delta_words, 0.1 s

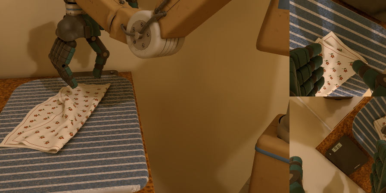R -94 249 1072, 0 100 0, -62 0 -78, 156, tips 0 -96 181, 43 93 184, 14 93 184, -14 93 184, -43 93 184. L -195 373 875, -1 100 -6, 86 4 52, 67, tips 0 47 180, 43 -45 184, 14 -45 184, -14 -45 184, -43 -45 184. Camera 515, -1 46 89, 100 1 0

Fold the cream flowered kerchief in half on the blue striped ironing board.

R right 0 tipaway 0 L left 1 near 1 cw 1 open 3t500503500i500498500m500498500r500498500l500498500
